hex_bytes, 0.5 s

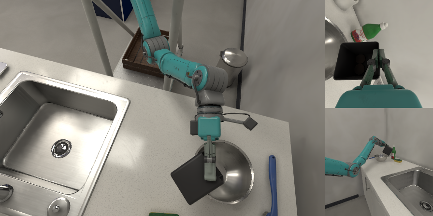R 141 438 66, -1 33 -95, -37 -88 -30, 2. Camera 1575, 5 87 48, 100 -6 0

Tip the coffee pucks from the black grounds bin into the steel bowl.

9B46D684E6DC8313A7FFF
